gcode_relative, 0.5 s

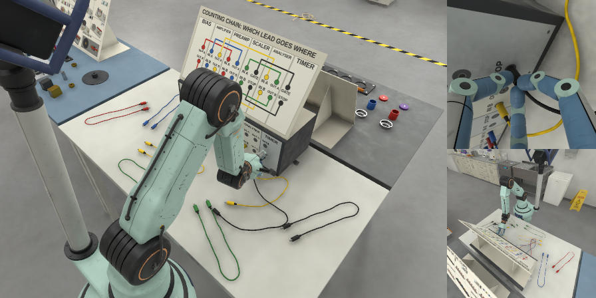R 531 51 64, 81 16 -56, -58 22 -78, 7, tips 0 -20 147, 8 -1 141, -8 -1 141. Base. Camera -130 -355 925, 52 46 -72, 66 -75 0

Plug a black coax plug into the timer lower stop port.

G91 G1 X-1.3 Y-0.3 Z-0.7 A0.0 B0.0 C0.0 S35.1
M100 (thumb) 0.0 -3.2 0.1
M100 (index) 36.3 18.4 17.7
M100 (middle) -36.2 18.2 18.4
M100 (base) -0.3 0.0 0.0
